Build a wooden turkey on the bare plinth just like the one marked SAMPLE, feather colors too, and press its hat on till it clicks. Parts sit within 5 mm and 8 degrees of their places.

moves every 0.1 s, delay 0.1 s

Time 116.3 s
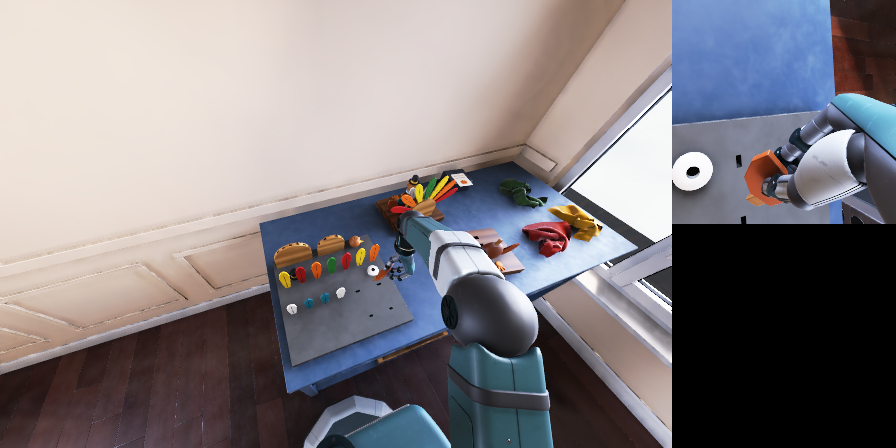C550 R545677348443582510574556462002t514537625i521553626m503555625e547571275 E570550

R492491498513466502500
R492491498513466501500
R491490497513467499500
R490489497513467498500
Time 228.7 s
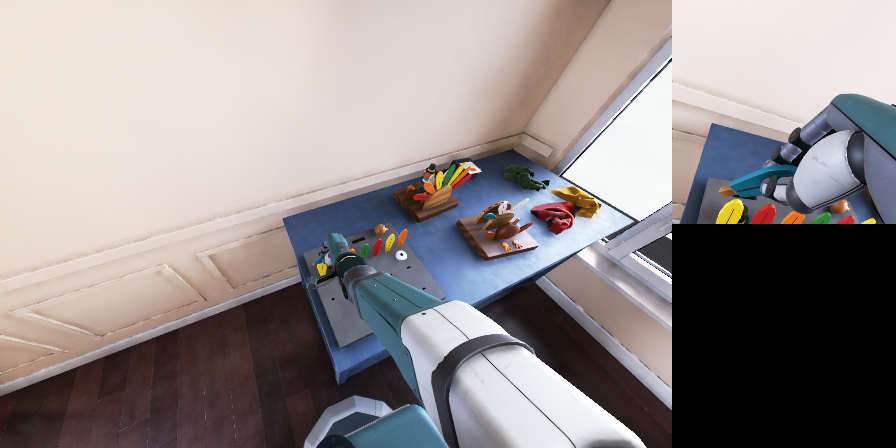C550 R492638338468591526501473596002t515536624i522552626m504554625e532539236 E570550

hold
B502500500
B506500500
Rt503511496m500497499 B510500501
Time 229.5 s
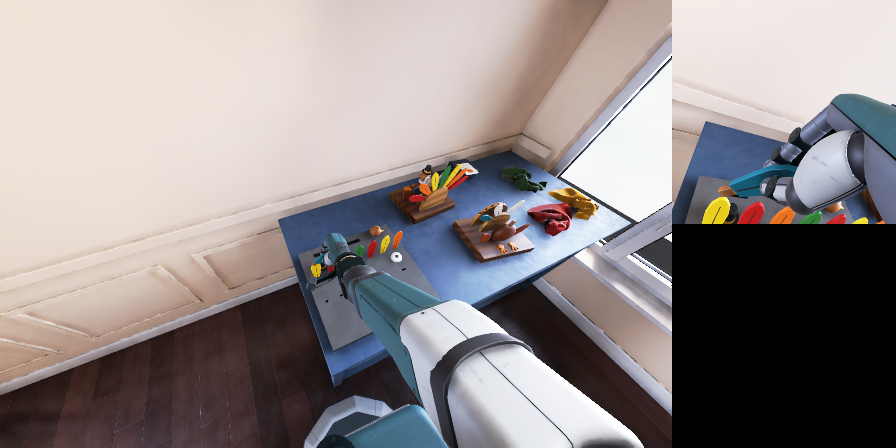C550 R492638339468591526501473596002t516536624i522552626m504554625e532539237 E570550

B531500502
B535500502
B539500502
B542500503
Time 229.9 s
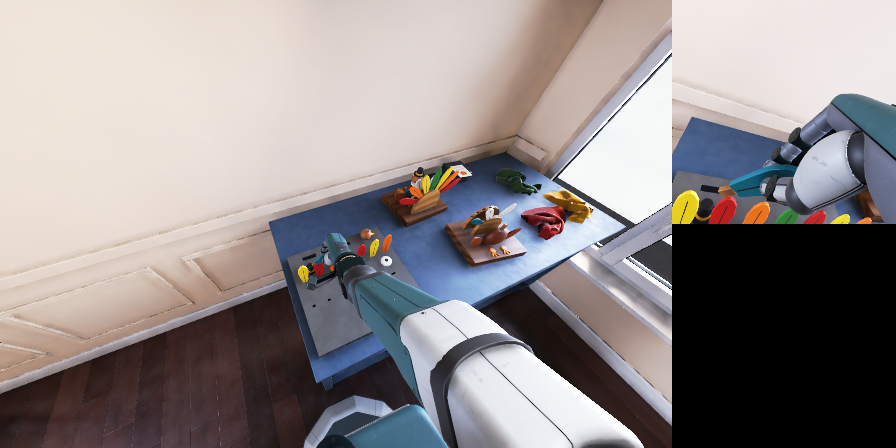C550 R492638339468591526501473596002t516536624i522552626m504554625e532539237 E570550

B546500503
B549500503
B552500503
B556500503
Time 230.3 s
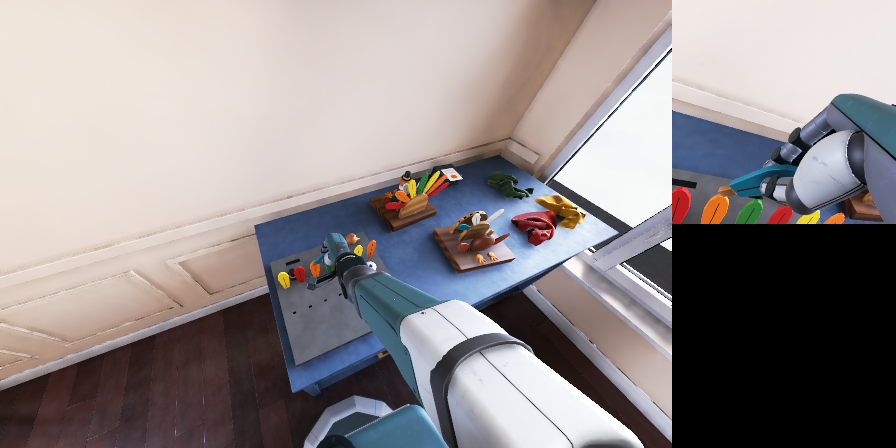C550 R492639339468591526501473596002t516536624i522552626m504554625e532539237 E570550

B559500503
B561500503
B563500504
B566500504
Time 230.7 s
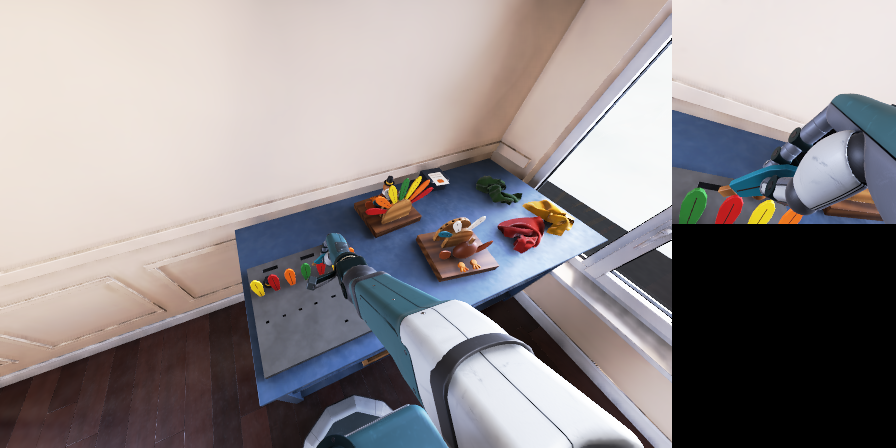C550 R492638339468591526501473596002t516536624i522552626m504554625e532539237 E570550

B568500504
B570500504
B572501504
B573501504
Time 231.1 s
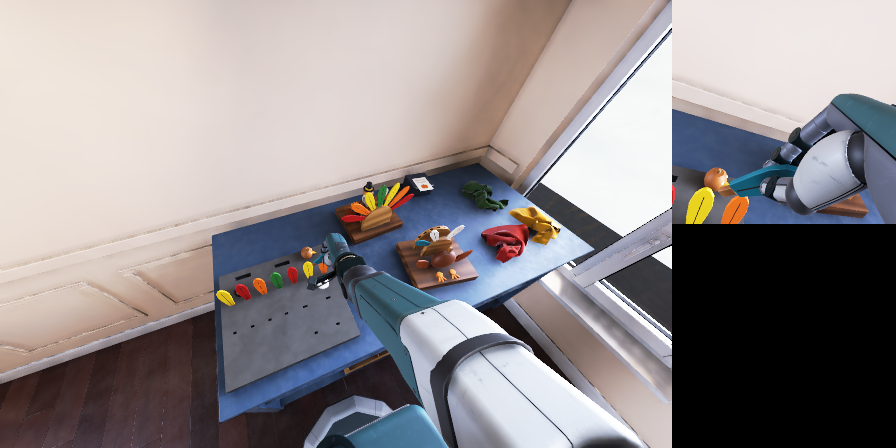C550 R492638339468591526501473596002t516536624i522552626m504554625e532539237 E570550

B574500502
B574500502
B576500504
B576500504
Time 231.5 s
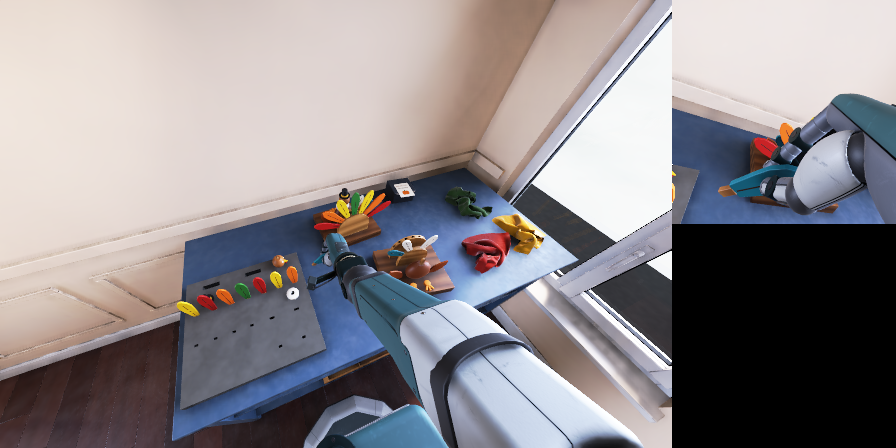C550 R492638339468591526501473596002t516536624i522552626m504554625e532539237 E570550

B576500504
B576501505
B576501505
B576500503
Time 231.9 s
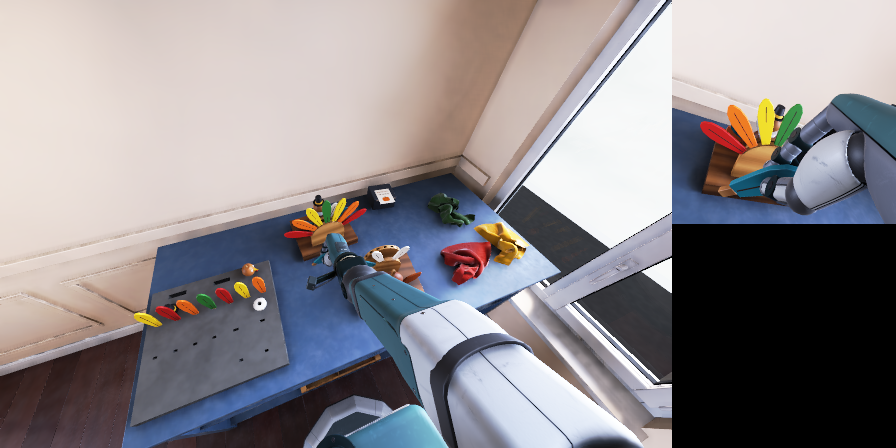C550 R492638339468591526501473596002t516536624i522552626m504554625e532539237 E570550

B575500502
B574500504
B572500504
B571500504
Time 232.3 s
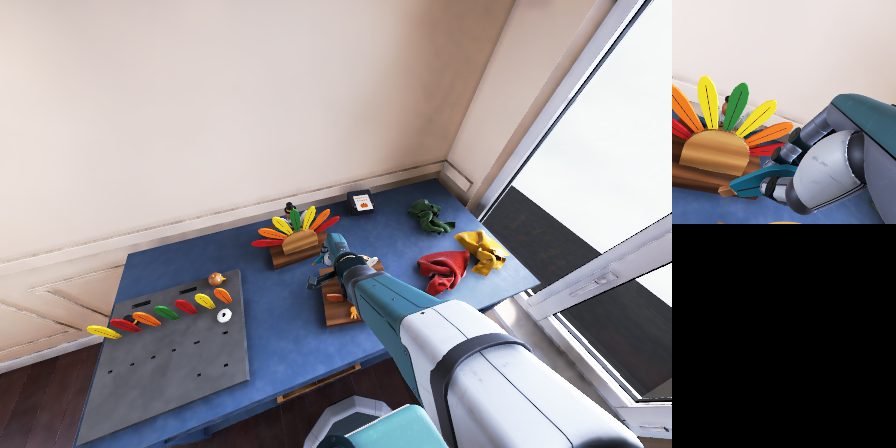C550 R492638339468591526501473596002t516536624i522552626m504554625e532539237 E570550

B569500504
B567500504
B565500504
B563501504
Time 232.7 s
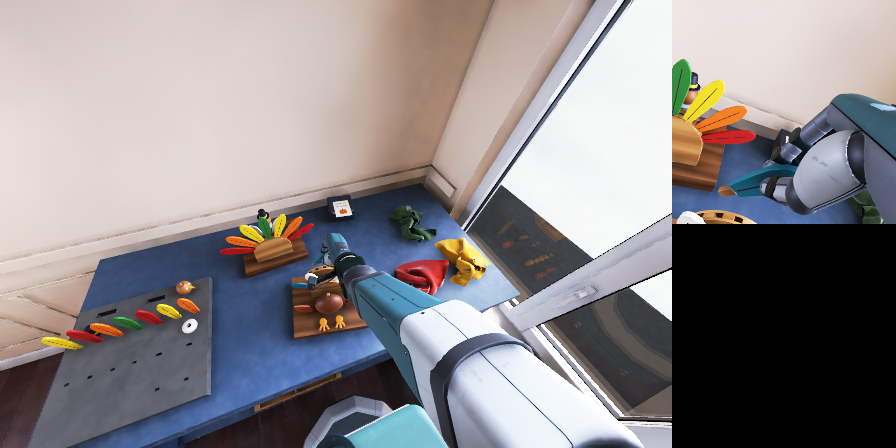C550 R492639339468591526501473596002t516536624i522552626m504554625e532539237 E570550

B561500503
B558500501
B555500502
B552500504
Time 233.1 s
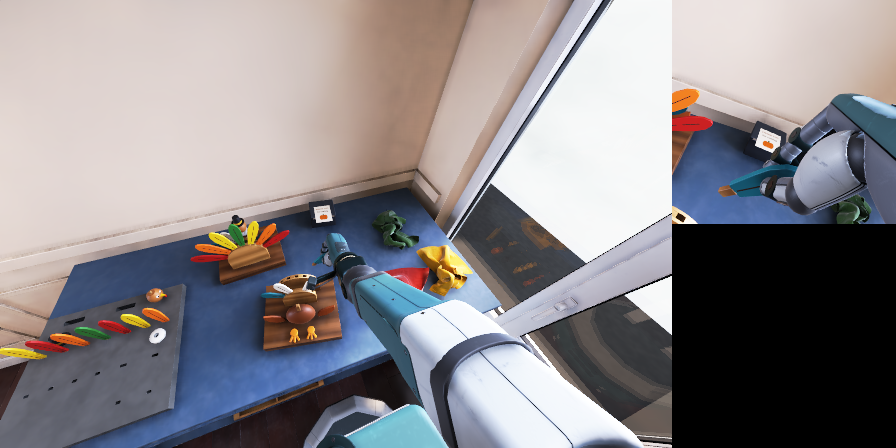C550 R492638339468591526501473596002t516536624i522552626m504554625e529539236 E570550

B548500503
B544500503
B541500502
B538500502
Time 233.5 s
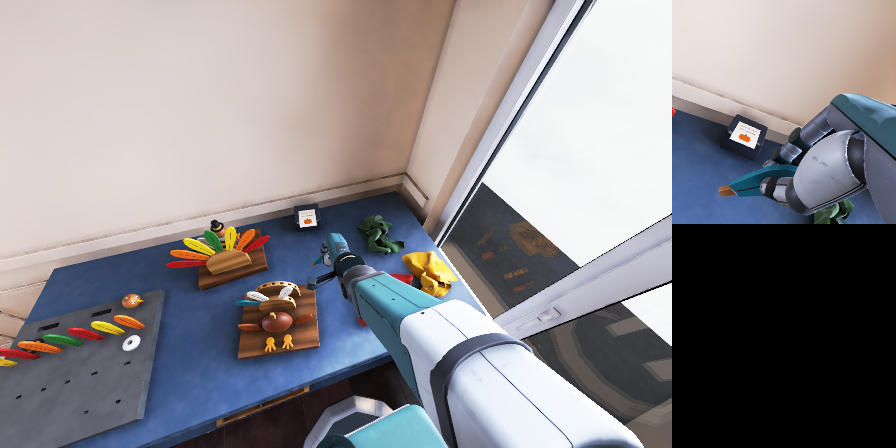C550 R492639339468591526501473596002t516536624i522552626m504554625e532539237 E570550

B534500502
B530500502
B526500501
B522500501
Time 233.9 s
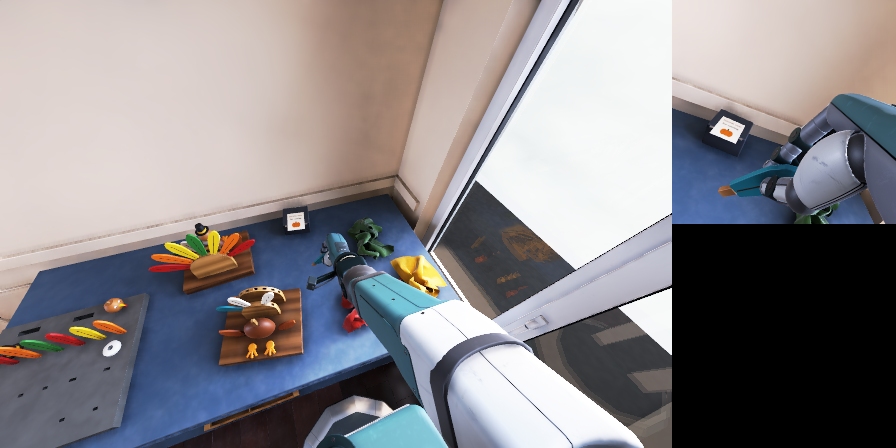C550 R492639339468591526501473596002t516536624i522552626m504554625e531539236 E570550

B518500501
B513500501
B509500500
hold
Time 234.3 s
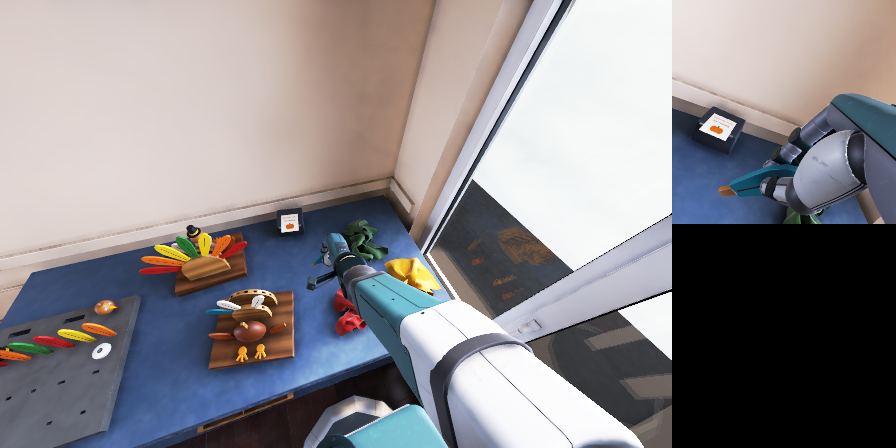C550 R492639339468591526501473596002t516536624i522552626m504554625e532539237 E570550

B502500504
B502500516
Rt504511497 B504500534
R500500499 B505501550
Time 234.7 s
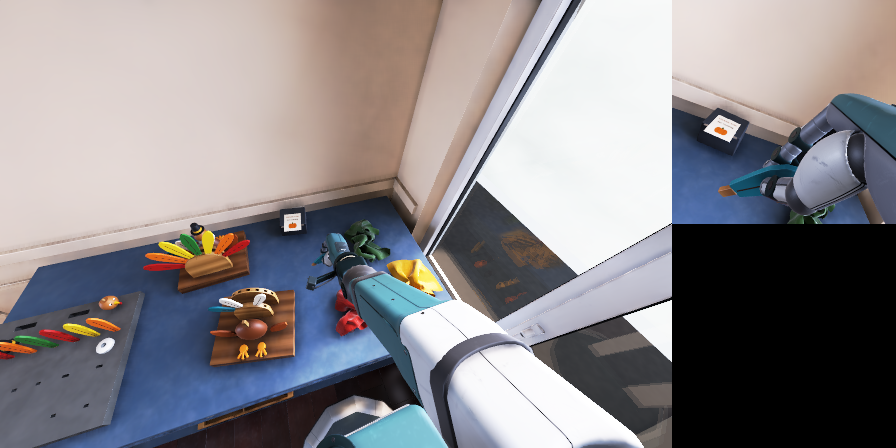C550 R492638339468591526501473596002t516536624i522552626m504554625e532539237 E570550

R499500499 B506501561
B507501565
B507501563
B506501554
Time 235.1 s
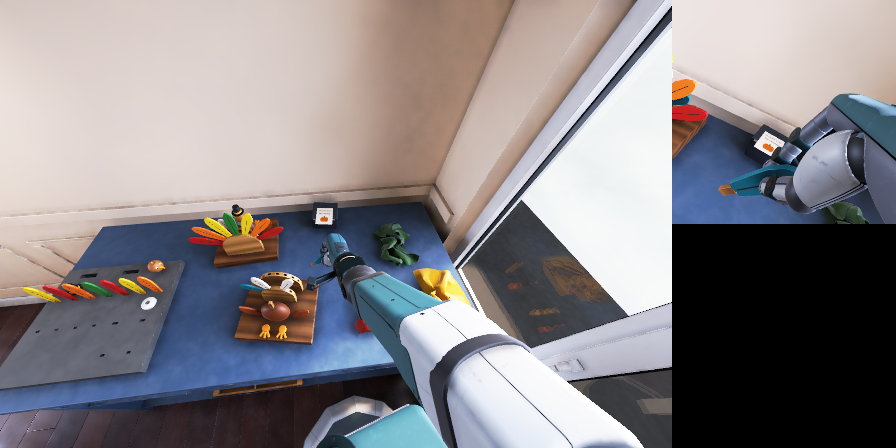C550 R492639338468591526501473596002t516536624i522552626m504554625e532539236 E570550

B505500541
B503500524
hold
R501500500
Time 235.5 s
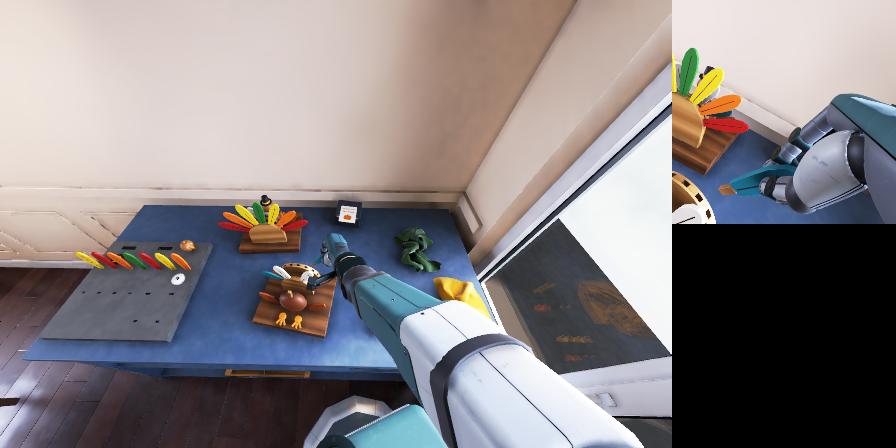C550 R492639338468591526501473596002t516536624i522552626m504554625e532539237 E570550

hold
hold
hold
R508518495498505504500
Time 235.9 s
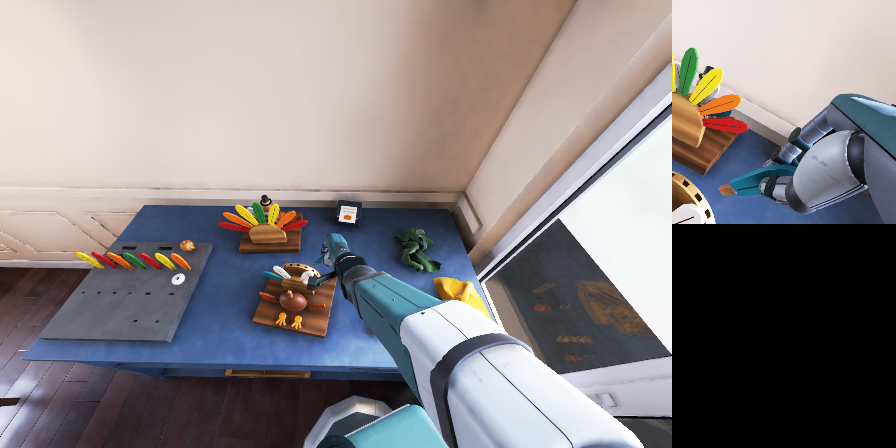C550 R492639339468591526501473596002t516536624i522552626m504554625e532539237 E570550

R516536491496510509500
R514543493496512512500t502512496
R508542496496512513500
R503543497495511514500
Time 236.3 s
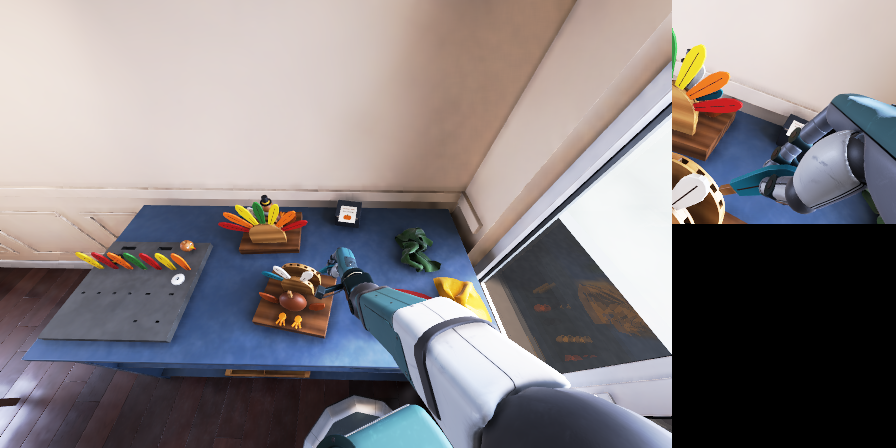C550 R496655336457586526520481596002t516536624i522552626m504554625e530544246 E570550

R499543497495510514500
R492539499496507511500
R486531502497503507500
R489517502
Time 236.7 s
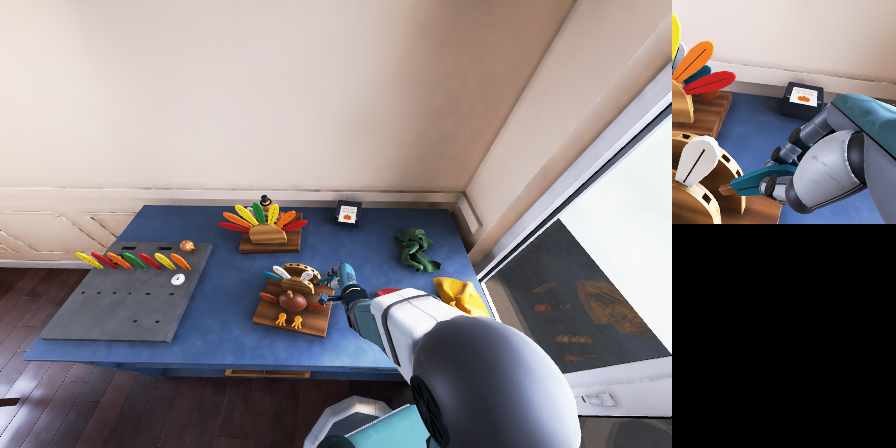C550 R493671335446580526532491594002t516536624i522552626m504554625e526554258 E570550

hold
hold
hold
R499502500499501501500
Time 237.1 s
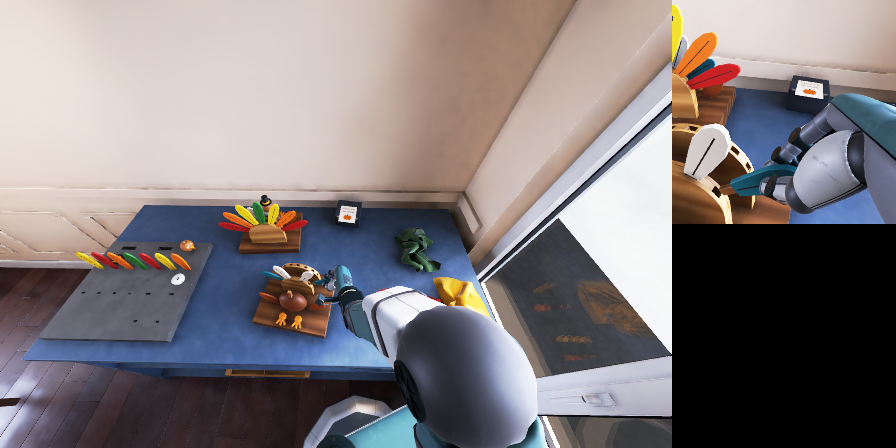C550 R492673336446580525532492594002t516536624i522552626m504554625e525555259 E570550

R498503500498501501500
R497503500
R497503500499500501500
R497503500
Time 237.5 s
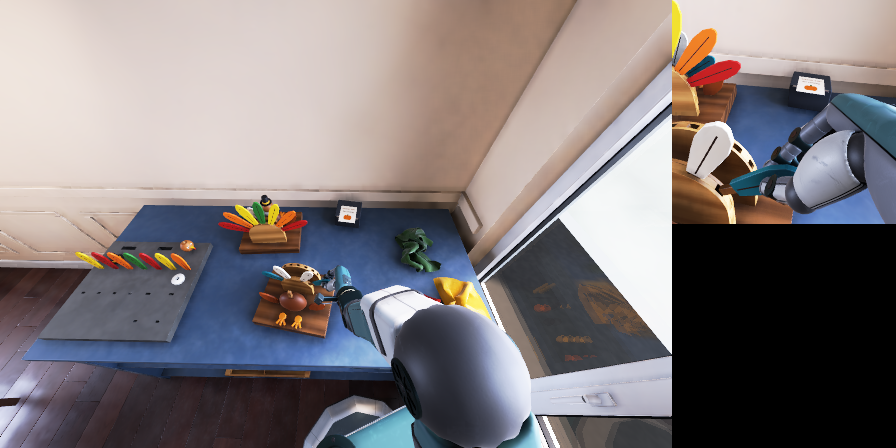C550 R491674336445580524533494594002t516536624i522552626m504554625e524556260 E570550

R497503500
R498502500
hold
hold
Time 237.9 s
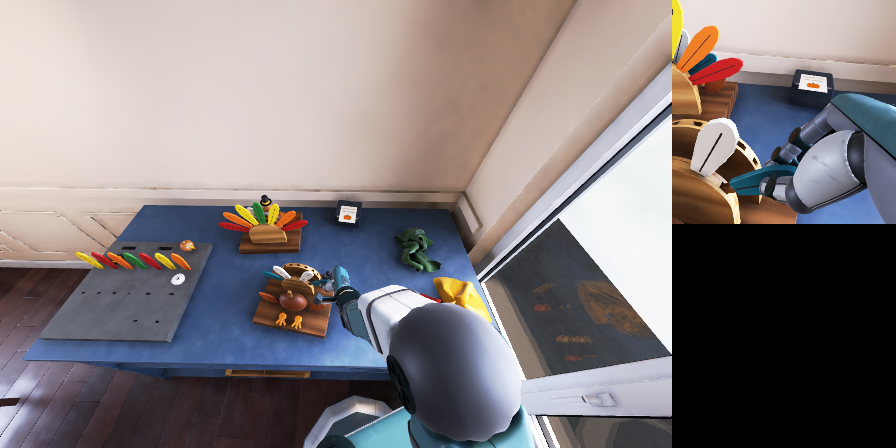C550 R490675336444580524533494594002t516536624i522552626m504554625e524557260 E570550

R497501501500498499500
R493502503500497498500
R492503503
R494503502500499500500
R497502500500499500500
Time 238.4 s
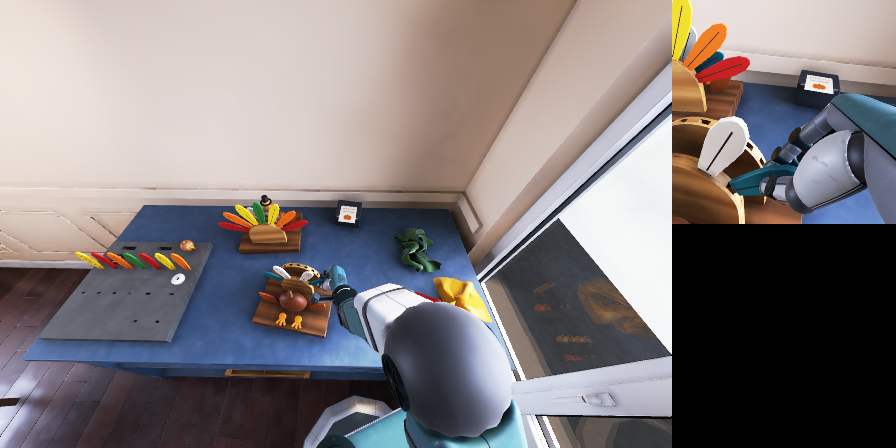C550 R487676337445581522530494595002t516536624i522552626m504554625e522558261 E570550

R499501500
hold
hold
Rt501508497i499493497m500499499
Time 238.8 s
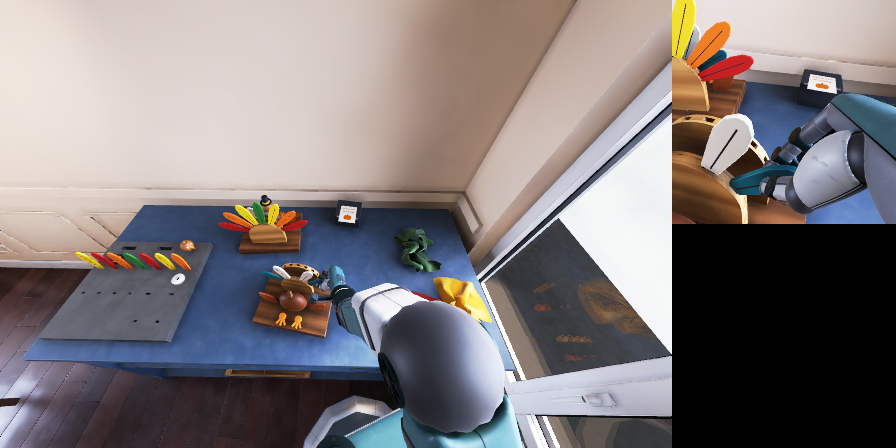C550 R487676337445581522529494595002t516536624i522552626m504554625e522558262 E570550

Rt500503499i500498499m500499500
Rt500499500i500501500m500501500
Rt500497500i500503500m500503500
Rt500495500i500506500m500505500
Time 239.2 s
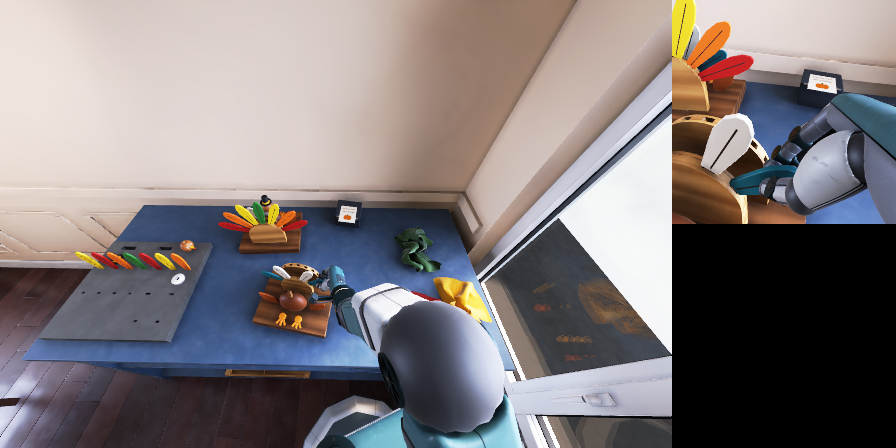C550 R487677337445581522529494595005t516534624i522554626m504555625e522558262 E570550

Rt500490500i500515499m500510500
Rt500493500i499512499
Rt500498500i499507500
hold
